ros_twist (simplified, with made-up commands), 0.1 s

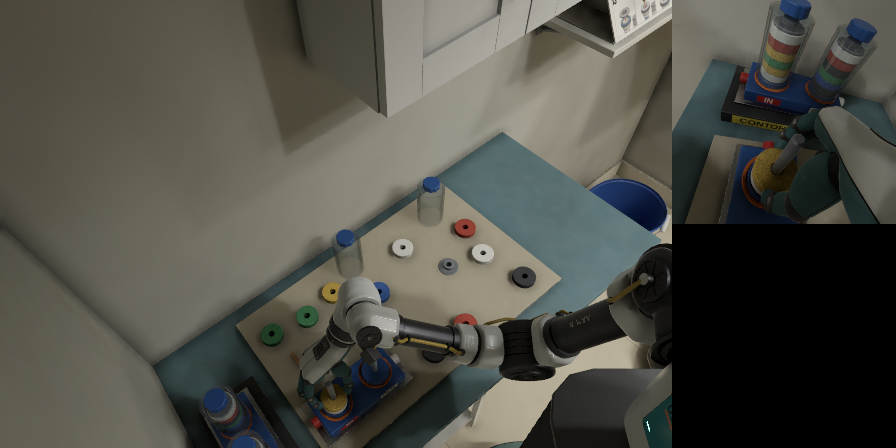R 517 -168 952, -12 28 -95, 92 38 0, 45, tips 15 14 124, 24 74 126, 6 74 125, -10 43 56, -22 42 51. Base. Camera 372 165 1965, 12 -59 -80, -99 -5 -12

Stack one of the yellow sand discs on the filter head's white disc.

twist: {linear: {x: 0.003, y: -0.001, z: 0.148}, angular: {x: 0.00, y: 0.00, z: 0.00}}
gripper: {position: 0.053}
thumb: {thumb_x: -0.001, thumb_y: -0.027, thumb_z: 0.001}
index: {index_x: 0.009, index_y: 0.025, index_z: 0.001}
middle: {middle_x: -0.007, middle_y: 0.024, middle_z: 0.001}
ring: {ring_x: 0.000, ring_y: 0.000, ring_z: 0.000}
little: {little_x: 0.000, little_y: 0.000, little_z: 0.000}
cmd_vel: {linear: {x: 0.000, y: 0.000}, angular: {z: 0.00}}
